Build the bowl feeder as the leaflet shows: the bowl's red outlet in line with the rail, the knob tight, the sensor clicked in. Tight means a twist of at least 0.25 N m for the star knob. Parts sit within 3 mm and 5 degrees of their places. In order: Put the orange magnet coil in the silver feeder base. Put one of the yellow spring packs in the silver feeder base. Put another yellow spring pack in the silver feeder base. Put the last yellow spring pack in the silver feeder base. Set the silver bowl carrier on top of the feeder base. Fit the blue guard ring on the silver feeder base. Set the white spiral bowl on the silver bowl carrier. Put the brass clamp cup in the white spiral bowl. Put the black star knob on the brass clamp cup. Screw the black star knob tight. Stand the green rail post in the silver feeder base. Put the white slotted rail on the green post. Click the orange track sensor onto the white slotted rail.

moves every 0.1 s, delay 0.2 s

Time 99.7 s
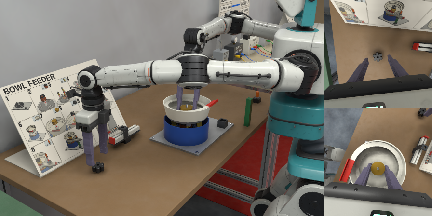C524 R525632553491597476406500533048e577564629 L451648495500600500535500594070e522569473

hold
hold
hold
R500498500
R500490500
R502480501500499500492
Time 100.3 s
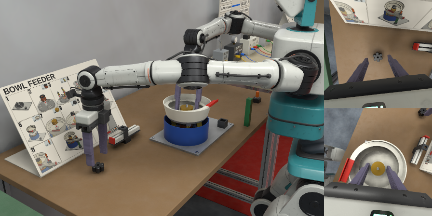C524 R525633553491597476406500533063e577565629 L451648495500600500535500594070e522570473

R509472509501495499500
R517468518502490499500
R526469528504485499500
R533475536505481499500
R537484540505479499500
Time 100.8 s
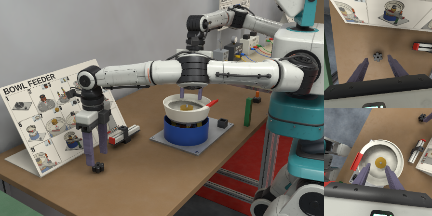C524 R530620558494597477403500523055e579559632 L451648495500600500535500594070e522570473

R539492542505477499500
R539502543506477499500
R539511543506477499500
R538515542505478500500e529506531
R538517542505478500500
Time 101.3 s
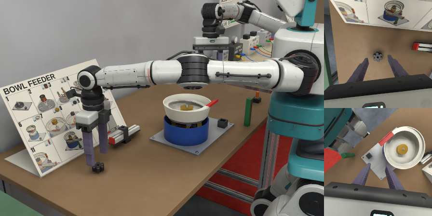C524 R550615580501599486402499483055e591557649 L451648495500600500535500594070e522570473

R537518542506478501500
R536518542505478501500
R535517540505479501500
R532515536504480502500
R524511527503485501500
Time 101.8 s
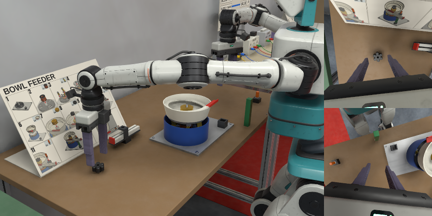C524 R570624603502600495417499444055e610563666 L451648494500600500535500594070e522569473

R516507518503491501500
R508504508502495500500
hold
hold
R500500500 L500506499
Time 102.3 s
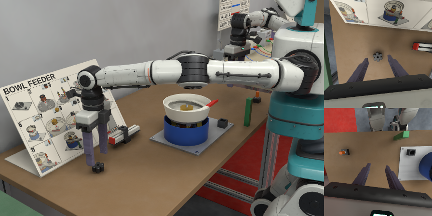C524 R580628614500600500430500428055e625567674 L451648495500600500535500594070e522569473

L500512499
L500517499500501500500
L500519500
L500517500
L500512500
